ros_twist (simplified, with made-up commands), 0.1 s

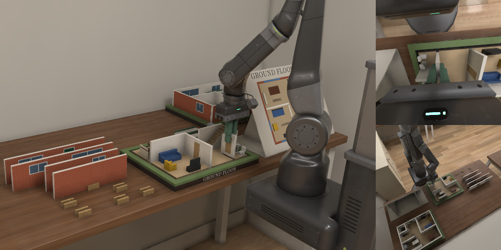R 312 57 891, 1 0 -100, 0 100 0, 7. Base. Camera -667 1121 1460, 70 -63 -35, -65 -76 6

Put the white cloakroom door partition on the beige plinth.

twist: {linear: {x: 0.002, y: -0.003, z: -0.016}, angular: {x: 0.00, y: 0.00, z: 0.00}}
gripper: {position: 0.000}
cmd_vel: {linear: {x: 0.000, y: 0.000}, angular: {z: 0.00}}
